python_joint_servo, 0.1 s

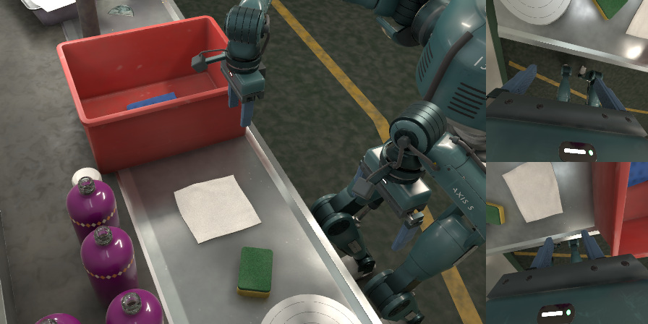R joints 98 33 -88 86 -83 98 -127, 510 -157 194, -1 0 -100, 0 -100 0, 54. L joints 82 45 -59 112 94 -115 67, 407 194 223, 0 0 -100, 0 -100 0, 110. Torso joints 329. Camera 861 534 898, -32 -59 -74, -91 41 6
right.servo_j([1.710, 0.583, -1.528, 1.502, -1.457, 1.704, -2.211])
right.gripper.move(0.054)
left.servo_j([1.428, 0.779, -1.036, 1.955, 1.641, -2.011, 1.164])
left.gripper.move(0.110)
torso.move(0.329)

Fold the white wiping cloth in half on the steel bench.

right.servo_j([1.633, 0.502, -1.561, 1.342, -1.525, 1.624, -2.299])
right.gripper.move(0.034)
left.servo_j([1.428, 0.779, -1.036, 1.954, 1.641, -2.011, 1.163])
